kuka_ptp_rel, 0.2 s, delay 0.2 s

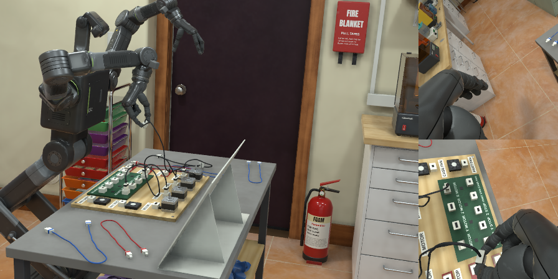R joints 144 56 -120 107 -72 109 3, 423 -339 1069, 41 12 -91, -65 -66 -38, 6, tips 16 32 124, 18 60 126, 6 45 63, -11 43 56, -22 42 51. L joints 4 136 39 99 123 -76 35, 404 267 1261, 0 0 -100, -100 0 0, 96, tips 15 12 123, 21 -106 124, 4 -106 125, -13 -107 122, -28 -104 102. Torso joints 233. Base. Camera 1040 -2108 1498, -21 95 -25, 97 22 5

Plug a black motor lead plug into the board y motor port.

R: PTP_REL {A1 -0.14, A2 9.06, A3 -2.75, A4 10.94, A5 -17.81, A6 -2.31, A7 -8.70}
R: GRIP(0.0)
